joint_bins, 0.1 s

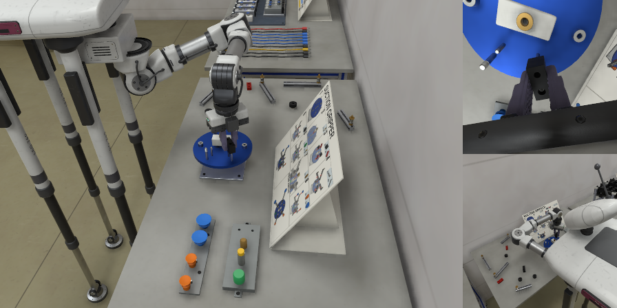R joints -23 105 79 121 72 91 -33, 546 -254 133, 0 0 -100, 91 41 0, 20. Torso joints 607. Base. Camera 607 -1133 820, -5 77 -63, 100 2 -5

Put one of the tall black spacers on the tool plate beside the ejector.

128 127 129 129 129 127 128 0 128 128 128 128
